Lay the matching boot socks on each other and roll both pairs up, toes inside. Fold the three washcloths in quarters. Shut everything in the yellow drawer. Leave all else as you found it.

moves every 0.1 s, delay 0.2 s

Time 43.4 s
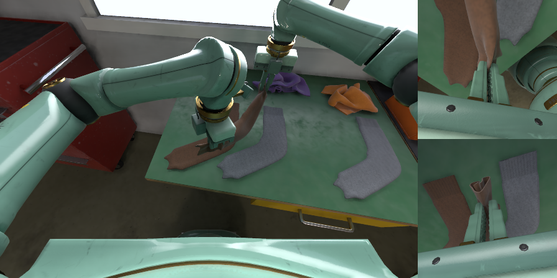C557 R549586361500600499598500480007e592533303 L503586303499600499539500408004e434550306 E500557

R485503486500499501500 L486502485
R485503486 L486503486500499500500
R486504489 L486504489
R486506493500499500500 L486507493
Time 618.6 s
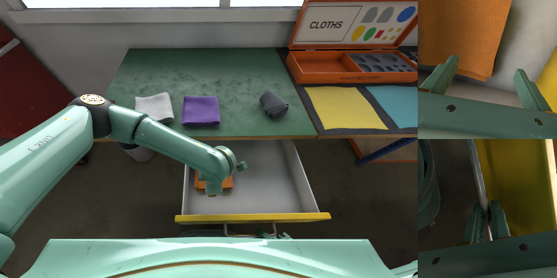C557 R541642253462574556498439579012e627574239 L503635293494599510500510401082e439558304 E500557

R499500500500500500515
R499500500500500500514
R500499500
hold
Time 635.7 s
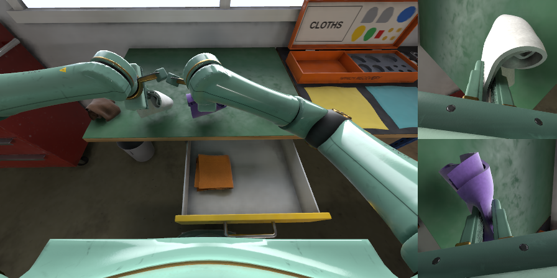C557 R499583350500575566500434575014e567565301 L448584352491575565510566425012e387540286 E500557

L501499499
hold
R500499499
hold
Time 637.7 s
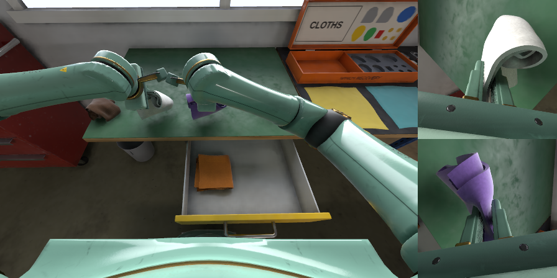C557 R499583350500575566500434575014e567565302 L448584352491575565510566425012e387540286 E500557

hold
R506499496500500500500 L504499496501501501500
R513499491498500500500 L509498491501502501500
R521499486496500500500 L516497487501502500500
R525499483495500499500 L520497485501502500500
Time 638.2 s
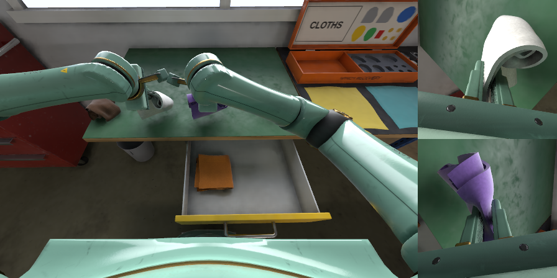C557 R501583349500576565500435576014e568565301 L450584351491575565509566425012e388540287 E500557

R528499481494501499500 L521498484501503501500e511496510
R528498480494501499500 L522498483501503501500
R528498480494500500500 L522498483500503500500
R527498480494500500500 L523498483500503500500
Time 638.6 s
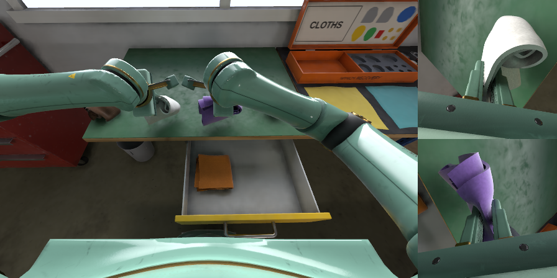C557 R511583342500580559500441580014e577565300 L457583345493574567506567426012e391539289 E500557

R526499481493500500500 L523498483501503500500
R526499482493500499500 L522498483
R526498482493500499500 L522498482500503501500
R526497481493501499500 L522497482500503501500
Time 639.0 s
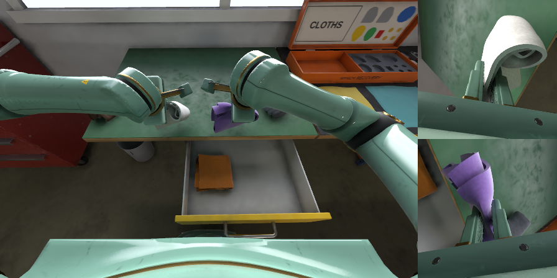C557 R522582334500585553499447585014e588563298 L467582338496574567504567426012e396538294 E500557

R526499481493501500500 L523498482500503500500
R526502482494500500500 L522500483501503500500
R526506484494500500500 L521502484
R525510486495500499500 L520504485
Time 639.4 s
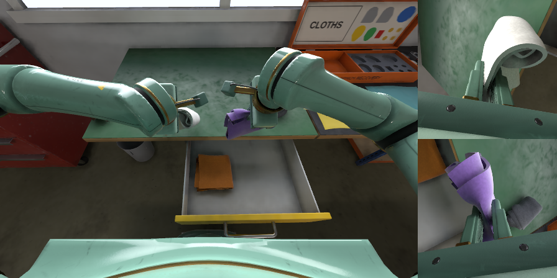C557 R533582326500589545500455589014e599558295 L476582330498574567501567426012e405537299 E500557

R523515488496500499500e519512479 L520508486502501501500
R521519489497500500500 L520511486
R521522490498500500500 L520512487502501500500
R521523491498500500500 L520512487502501500500
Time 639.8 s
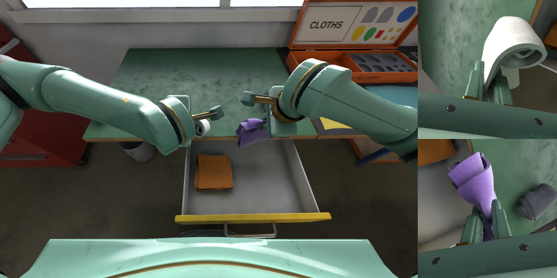C557 R543587321500592539499461592014e609559287 L485584324498572569500569427012e415537304 E500557

R520524492498500500500 L520513488503500500500
R517525493 L519514489503500500500
R513525496503500500500 L518516490
R511526498509500499500 L516517491502501500500
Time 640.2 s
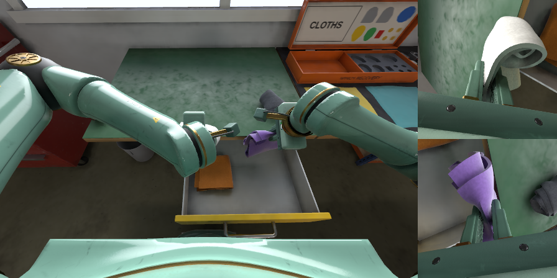C557 R552597318500593537499463593014e616566275 L493590320499570571500571430012e427539307 E500557

R508526500512501500500 L514519494503501500500
R505525501512500500500 L512520496504500500500
R503522502513500500500 L510523499504500500500
R502519501514500500500 L508524500504501500500
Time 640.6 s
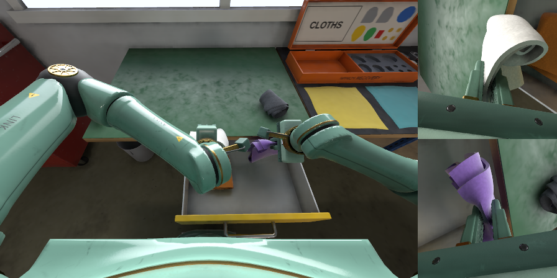C557 R556609317501588547500453588013e620573263 L500598317499568573499573432012e436544307 E500557

R500516500514500500500 L506525501503501500500
R499514500513500500500e501508480 L505524501502500500500
R499510501511500500500e500507484 L502519502502500500500
R499507500508500500500 L500513501
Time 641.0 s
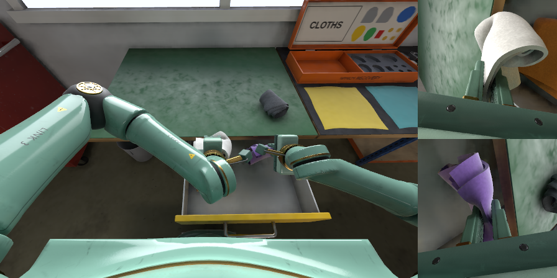C557 R557617318501578562499438578013e622576254 L503608317499565576499576435012e441552306 E500557

L500507500
hold
hold
hold
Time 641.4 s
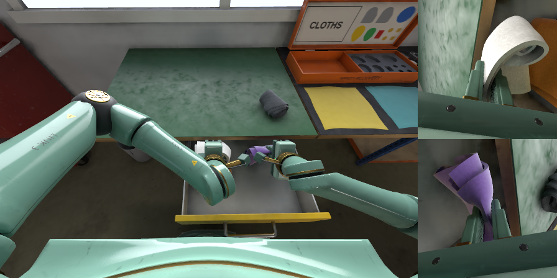C557 R556620318501572569499431572013e622579249 L504614318499564577499577436012e442556305 E500557

R500500500
L499499500501500500500
hold
hold
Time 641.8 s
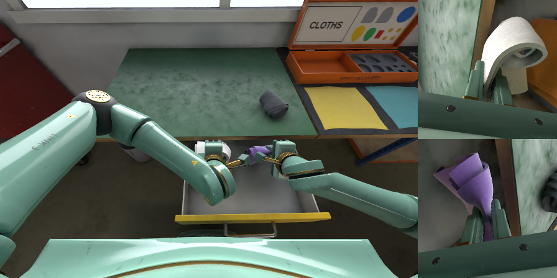C557 R556620318501572569499431572013e622579249 L504614318499564577499577436012e442556305 E500557

R500499500501500500500
hold
hold
R500499499
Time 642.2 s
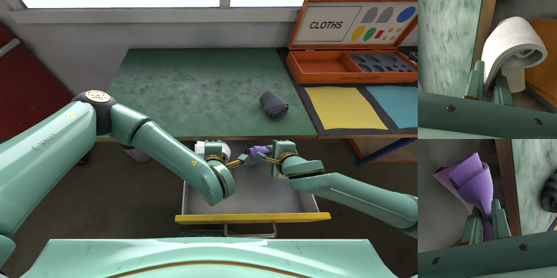C557 R556620318501572569499431572013e622579249 L504614318499564577499577436012e442556305 E500557

hold
hold
hold
hold
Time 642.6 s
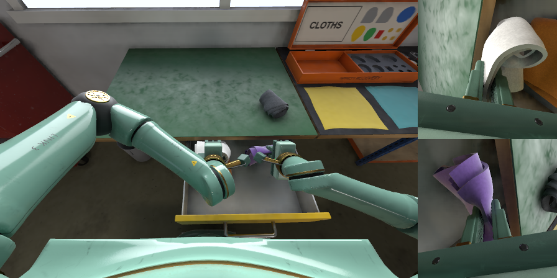C557 R556620318501572569499431572013e622579249 L504614318499564577499577436012e442556305 E500557

hold
hold
hold
hold
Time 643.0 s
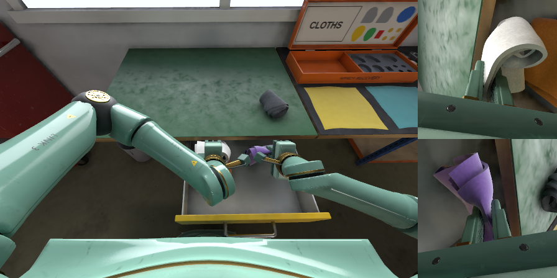C557 R556620318501572569499431572013e622579249 L504614318499564577499577436012e442556305 E500557

hold
hold
hold
hold
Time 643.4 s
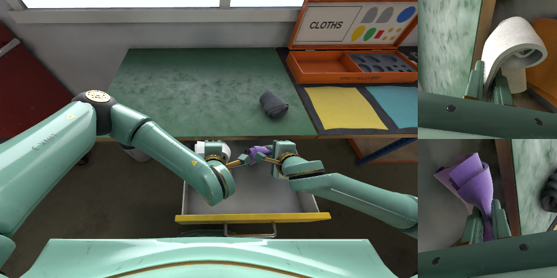C557 R556620318501572569499431572013e622579249 L504614318499564577499577436012e442556305 E500557

hold
hold
hold
hold
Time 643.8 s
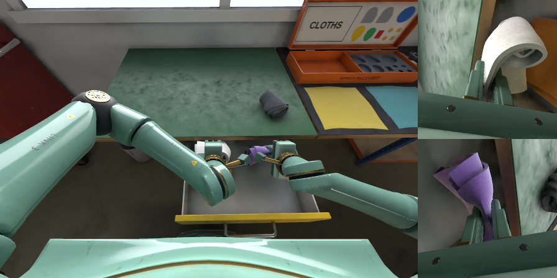C557 R556620318501572569499431572013e622579249 L504614318499564577499577436012e442556305 E500557

hold
Le497508498
L501499499e489526491
Le483541482
Le482547476
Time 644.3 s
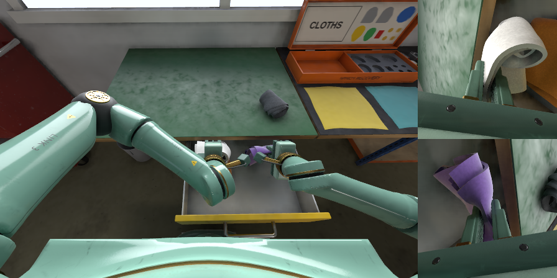C557 R556620318501572569499431572013e622579249 L504613318499564577499577436012e442557304 E500557

Le485545473
Le489542471
Le493538470
Le496534469
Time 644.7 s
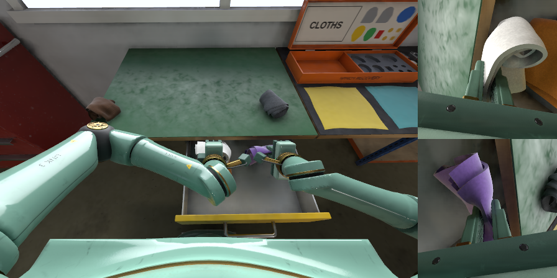C557 R556620318501572569499431572013e622579249 L504613317499564577499577436012e435575295 E500557

Le498531469
Le501528468
Le503526468
L500499500e505523468
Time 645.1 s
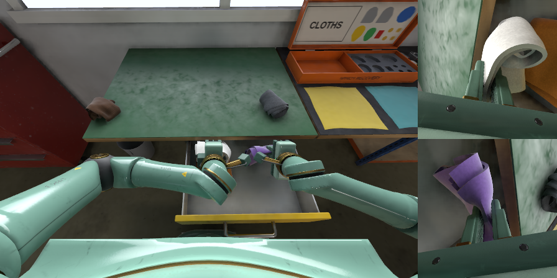C557 R556620318501572569499431572013e622579249 L504614318499564577499577436012e433589283 E500557

Le507522467
R500500500 L500500500e508518469
R500503500502500500500 L500503499e504511479
R499508500504499501500 L499507500e499504492
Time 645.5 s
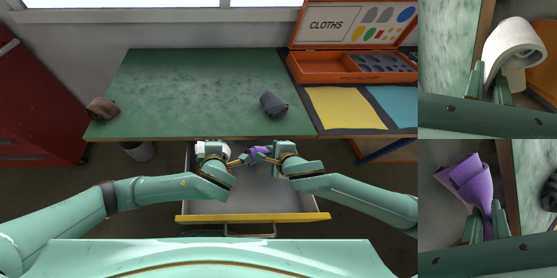C557 R556620318501572569499431572013e622579249 L504613318499564577499577436012e436599269 E500557

R499512497506499501500 L499511499500499500500e497501499
R500513494507500500500 L500514496498499499500
R499512490 L501513493498500499500
R499512487501500500500 L501511490497500500500
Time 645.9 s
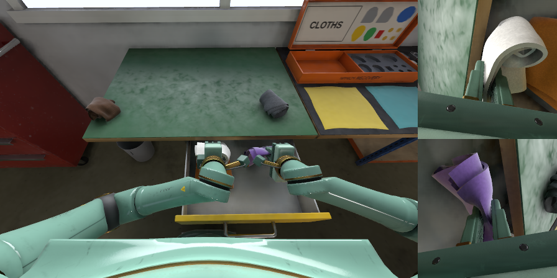C557 R556623318500569572499428569013e622579247 L503616318498564577500577436012e436602263 E500557

R499510484499500501500 L500509488496500500500
R500507481498500501500 L501508486496500500500
R500505481497500500500 L500508484496500500500
R500506482497500500500 L500507484495500500500
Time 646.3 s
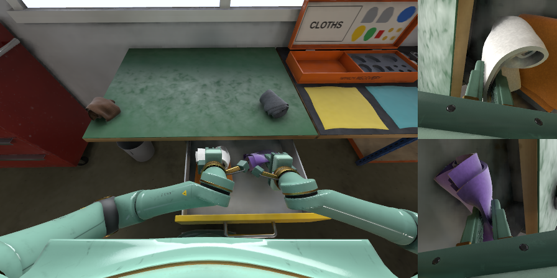C557 R556628313500567574500426567013e622580243 L504621314498568574501574432012e436603261 E500557

R499507485495500500500 L500507484494500500500
R499508487493500500500 L501507485493500500500
R500509490491500500500 L500509486492500500500
R500510492491500500500 L500510488492500500500
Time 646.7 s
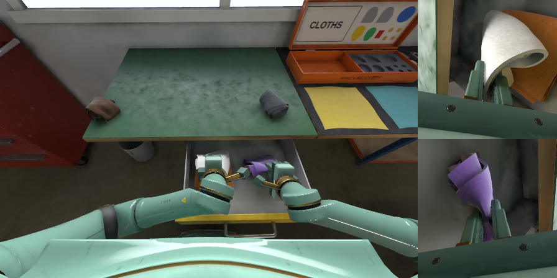C557 R556630306499571570500430571013e623580240 L504625308499572569501569428011e437605256 E500557

R500511494491500499500 L500511491492500500500e501501496
R500511495490500499500 L500512492492500500500
R500511496490500500500 L500512494491500500500
R500511496491500500500 L500512494491500500500
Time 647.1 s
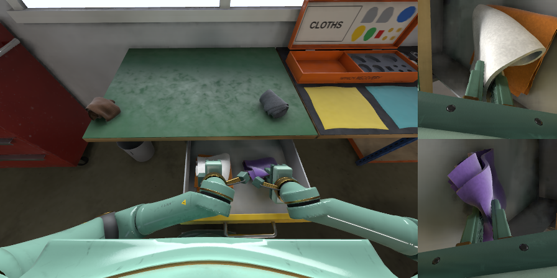C557 R556635302500579561500439579013e623580241 L504629303499579561501561421011e438607252 E500557

R500509497493500500500 L500509496493500500500
R500505498495500500500 L500507498496500500500
R500502499497500500500 L500504499497500500500
hold
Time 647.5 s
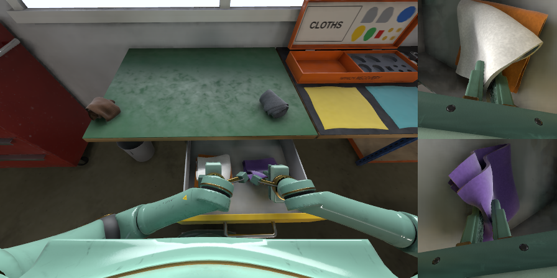C557 R556639301500586551499449586013e621581243 L504634300499586552501552414011e439607251 E500557

R500500499499500500500
hold
hold
hold
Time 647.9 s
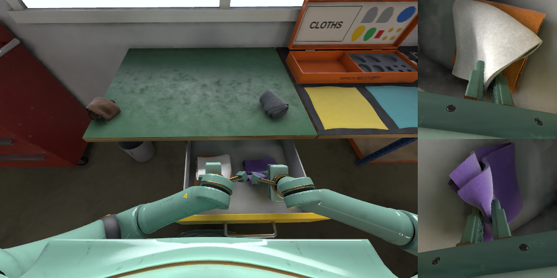C557 R556640300500587549499451587013e621581243 L504635300499587550501550413011e439607251 E500557

hold
R500505500497500500500 L499504499498500500500
R500510499495500500500 L499510498495500501500
R500514498493500500500 L500516498492500502500
R500516497492499500500 L501519497491501502500
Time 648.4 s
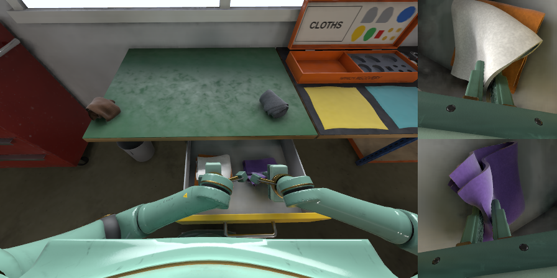C557 R556642300500589546499454589013e621581243 L504636300498587548501548413011e439607251 E500557

R500515497493499500500 L500516497493501501500
R500511498495500500500 L500511497495500501515
R499506501 L500505496495500501500
R500504504 L501502494494500500515e504500499
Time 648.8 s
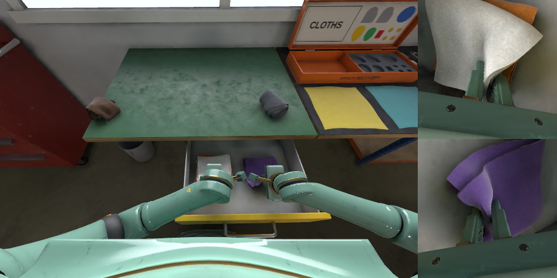C557 R556648299500592538499462592013e620583245 L504643299497592539499539408013e440607251 E500557

R500502508 L500500493494500500500
R500501511500500500500 L499499493494500500513
R500501512 L500499493493500500500
R500502511 L500498494493500500512
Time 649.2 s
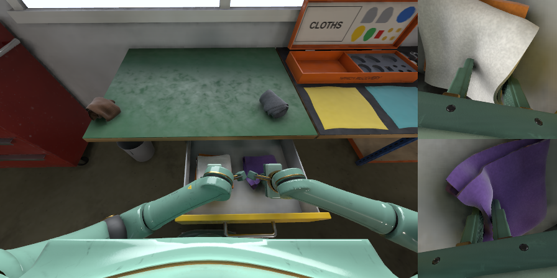C557 R556649302500593537499463593013e619583246 L504644296496595532499532405052e442607250 E500557

R500502511501500500500 L500499494494499500500
R500501511 L500499493494499500513
R501501511 L500499494494500500500
R501501512500500500500 L500497494494500500500
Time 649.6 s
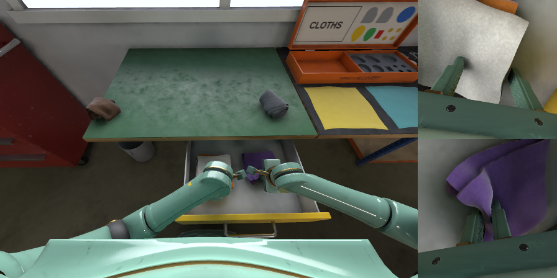C557 R556649306500592538499462592013e618584248 L504644294496597523500523403077e444608248 E500557

R501501512 L499492497495500500500
R500501511 L499486501497500499500e509500498
R500501508500500500500 L500489502e497498512
L501495501500500500504e485495526
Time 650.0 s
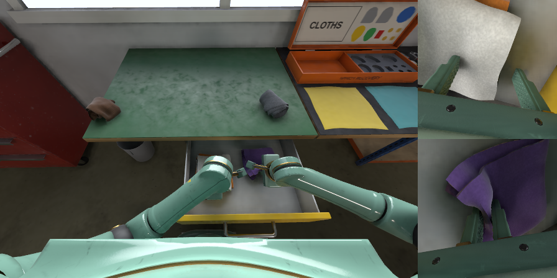C557 R556649311500592539499461592013e616584251 L504641292497599515500515401078e448608245 E500557

Le479491535
L500500500500500500497e478488538
Le479484541
Le481481542
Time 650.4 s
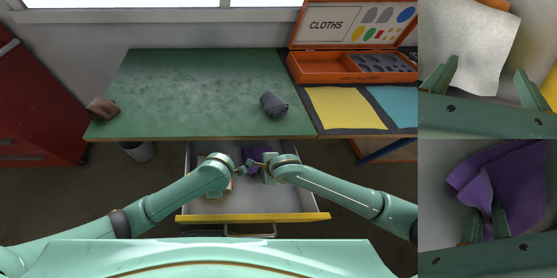C557 R556649313500592539499461592013e616584252 L504639292497599515500515401081e444606254 E500557

Le484477542
Le487474541
R500501501500500500500 L499496500498500499500e490471539
R500501505 L498484501497500498505e492473533
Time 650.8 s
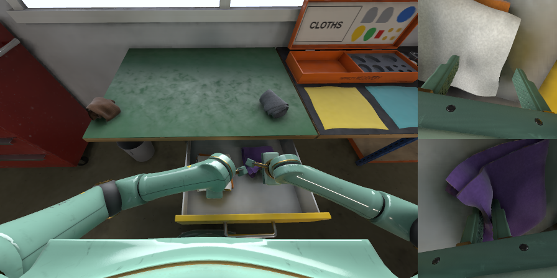C557 R556649312500592539499461592013e616584252 L504639292497599516500516401079e436599271 E500557

R500501509 L497474502496500498503
R500501508e498499506 L498476502
R500501505501500500500e499498505 L499483502498500499500
hold
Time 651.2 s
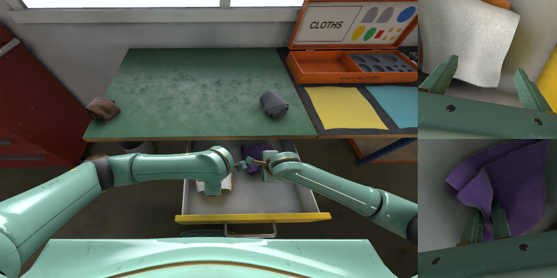C557 R556649315500592539499461592013e615585253 L503632293499599512500512401082e432588284 E500557

hold
R501501501
hold
hold
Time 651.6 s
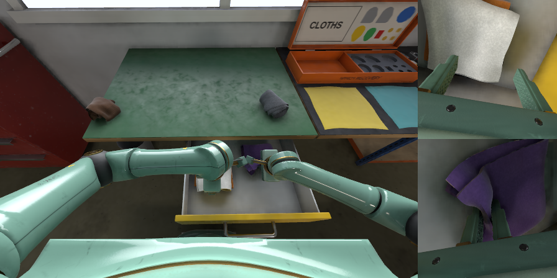C557 R556649316499592540499460592013e615584254 L503629293500599511500511401082e432586286 E500557

hold
R501501496497500499514 L496492500500498500500
R501501492494500499527 L492485502500497500505
R501501491493500499500 L488478504500495499500
R502499492493500499512 L486473505499494499500
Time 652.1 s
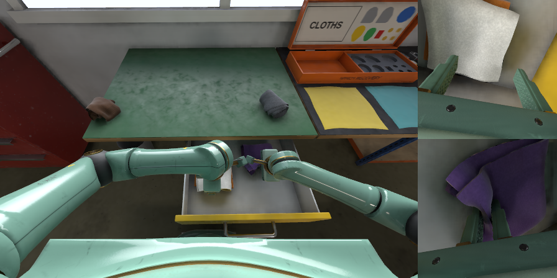C557 R556649315500592539499461592019e615584254 L503628293500599511501511401082e431585286 E500557

R501499492492500499500 L484470507499493500500
R501499493492500500513 L483471508500493500500
R500499493493500500500 L481474508500493500500
R500498494493500500513 L479477508499493500500e481481506
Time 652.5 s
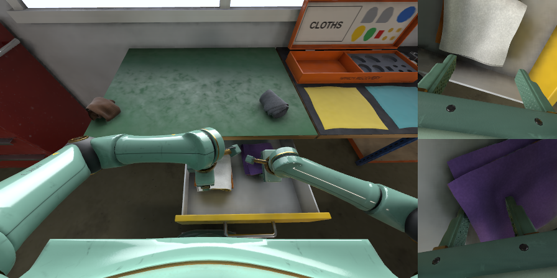C557 R556649312501596529499471596052e615583256 L497618295500599510509510401087e426577292 E500557

R499498494493500500500 L477482510499493499500
R499497494493500500500 L474486513500492499503
R499490495495500500500 L471490514501491500500
R500480496497500500503 L471492514501491500503
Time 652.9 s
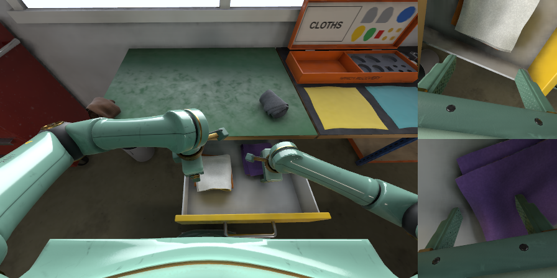C557 R556648309501598519499481598078e615583258 L488608299500600510519510402087e418569295 E500557

R500469495497500500500 L470492515501491500500
R501461495496500499503 L470492515501491500500e474494489
R501458497497500499500 L470492515500491499500e475495488
R501458498497500500503 L469492515500491499504e476494487
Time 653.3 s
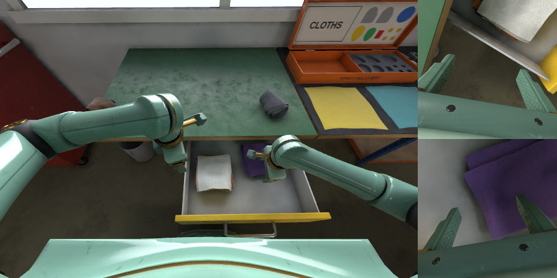C557 R556641307501599513499487599081e616580260 L476604305499599511532511406091e406564292 E500557

R501458500 L470492516501490500500
R501457503498500500503 L471492516501491500500
R501459506 L471492516501491500500
R501463509499501500500 L470492517501491500503
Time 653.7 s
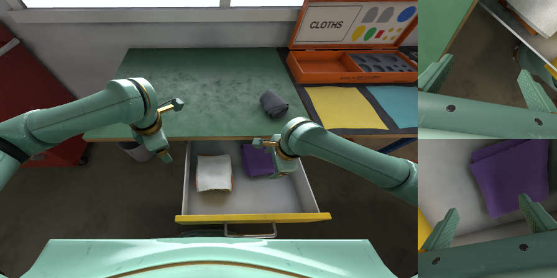C557 R557623306501600509499491600087e619572265 L463601311499599512545511411095e396561287 E500557

R502471515499507501500 L470492516501491500500
R504480522500513501504 L471492515501491499500
R504486527500517501500 L471493516501490499500
R504489528501517502500 L470494517501490499503e489497488
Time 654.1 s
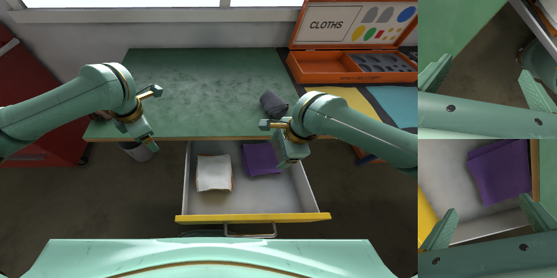C557 R557608310501600508503492600090e620564272 L451598318498599512556511418098e388557281 E500557

R503490527501516502500 L472495518501490499500
R504489527501517502504 L472497520501489499500
R505489528501517502500 L472498521501488499500
R505489528501516502500e492497511 L472498521501488499500
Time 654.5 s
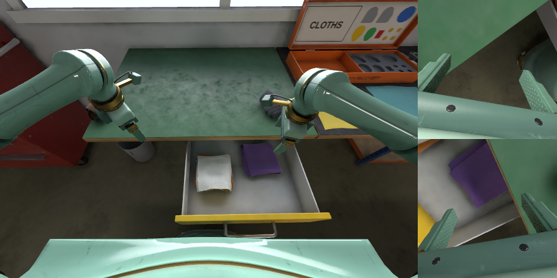C557 R559603322500600508526492596094e618560277 L439595325498599513567511427101e383555276 E500557

R506490528501516502500 L472498521501489499500
R506493528501517502504 L473498522501489499503
R506496528500517502500 L473499522502488499500
R505498529500516502500 L473499523502488499500
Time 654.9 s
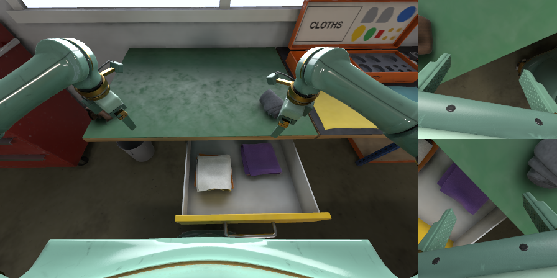C557 R561598334499600509549493587098e615558282 L427594334498599513579510439101e381554274 E500557

R506499529501516503500 L474500522501489499500
R506499529501517503500 L474499522501489499500
R506498528501516503500 L474499521502488499500
R506498527500516502503 L474499521502488499503
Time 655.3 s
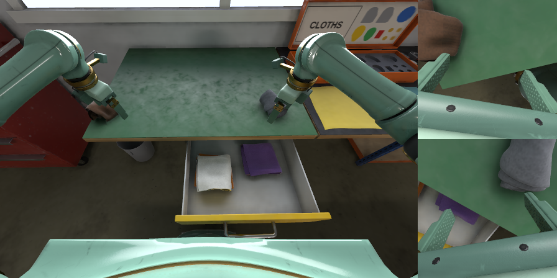C557 R563597346498600509569495572102e610557287 L415594344497599514588509454104e381554275 E500557

R506499527500517502500 L474498521502488499500
R505499526501516503500 L475498521501489499500
R504499521501513502500 L480498517501491500500
R503498515501509501500 L486499511501494500500
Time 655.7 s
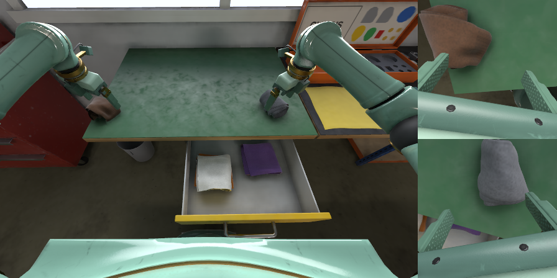C557 R566597358496600508585499553105e605555292 L404594353497599515595508470107e383553277 E500557

R501499507 L492499505
R501499502501501500500 L497499501501499500500
hold
hold
